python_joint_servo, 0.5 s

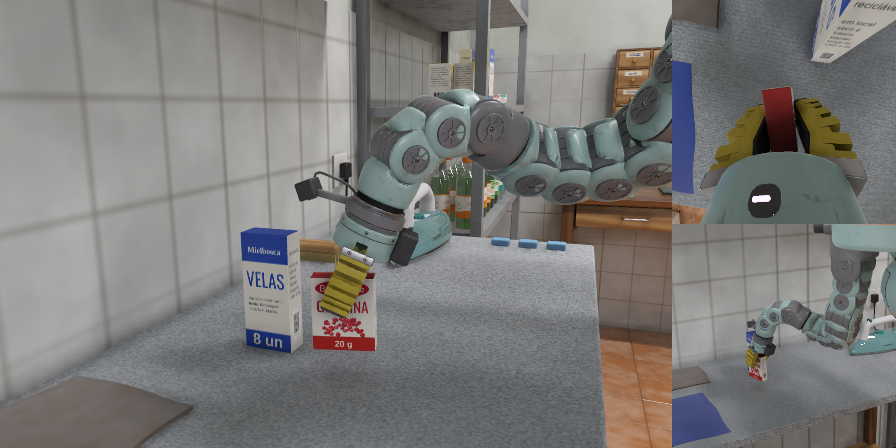R joints 14 5 24 27 42 -33 28, 610 -188 98, 35 -19 -92, -49 -87 0, 21. Torso joints 720. Camera 841 400 315, -36 -91 -20, -93 37 -2
arm.servo_j([0.245, 0.095, 0.415, 0.478, 0.733, -0.573, 0.486])
arm.gripper.move(0.021)
torso.move(0.720)

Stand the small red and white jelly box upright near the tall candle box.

arm.servo_j([-0.076, 0.244, 0.344, 0.269, 0.317, -0.509, 0.502])
arm.gripper.move(0.014)
torso.move(0.719)
